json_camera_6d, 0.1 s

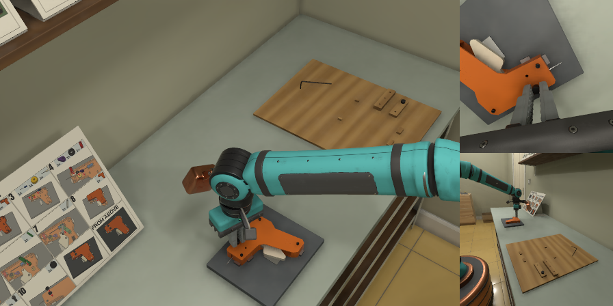R 17 196 1198, 3 69 72, -85 40 -35, 11. Camera 1060, -4 -69 -73
{"arm": {"position": [0.017, 0.196, 1.198], "rotation": [0.531, 0.603, -0.595, -0.847, 0.404, -0.347], "gripper": 0.011}}

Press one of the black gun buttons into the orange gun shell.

{"arm": {"position": [0.016, 0.199, 1.200], "rotation": [0.531, 0.603, -0.595, -0.847, 0.404, -0.347], "gripper": 0.009}}
